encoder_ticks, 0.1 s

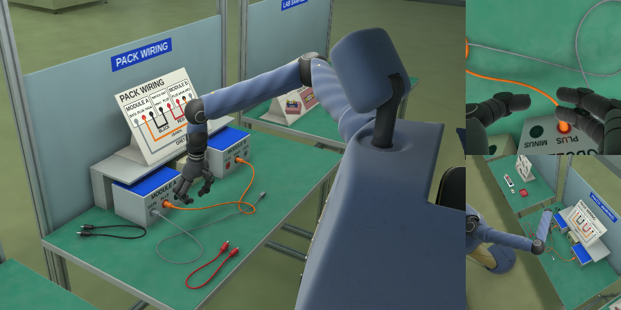R joints 100 57 -113 105 -72 -4 70, 741 -429 112, 9 -3 -100, 39 92 1, 34, tips 0 -29 159, 15 27 160, -15 28 160. Torso joints 793. Base. Camera -50 917 1124, 38 -80 -47, -90 -43 1
3181,2699,762,3242,1228,2003,2842,34,0,-29,159,15,27,160,-15,28,160,793,0,0,2048

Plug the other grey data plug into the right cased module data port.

3193,2760,755,3274,1207,1987,2922,34,0,-29,159,15,27,160,-15,28,160,794,0,0,2048
